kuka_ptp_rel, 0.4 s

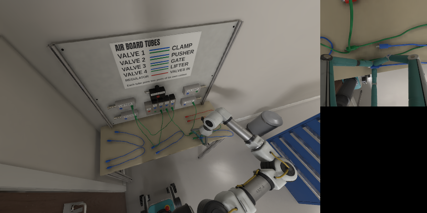R joints 102 86 -84 110 -88 97 -24, 448 -414 -4, 0 -1 -100, -66 -75 0, 9, tips 0 -10 166, 9 1 165, -12 9 168. Torso joints 207. Base. Head -16 53. Camera 212 -32 869, 57 -16 -80, -28 -96 -1

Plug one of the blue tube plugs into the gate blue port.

PTP_REL {A1 7.09, A2 -5.54, A3 -6.72, A4 5.27, A5 2.13, A6 -0.61, A7 6.61}
GRIP(0.0)
SET_torso({t1 -1.5})
